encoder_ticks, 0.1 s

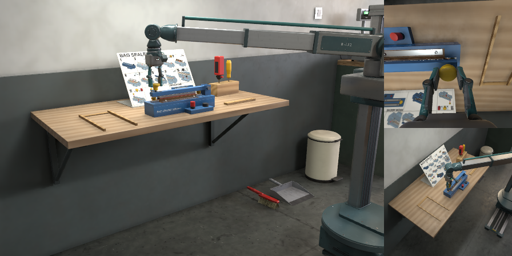R joints 36 94 277 277 0 -94 53, 864 -600 966, 0 0 -100, 100 0 0, 37. Torso joints 630. Base. Camera 1687 866 1227, -55 -79 -27, -82 58 -1
2462,3120,277,277,2047,976,2657,37,630,0,0,2048

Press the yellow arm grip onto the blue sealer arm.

2462,3119,277,277,2047,977,2657,28,630,0,0,2048
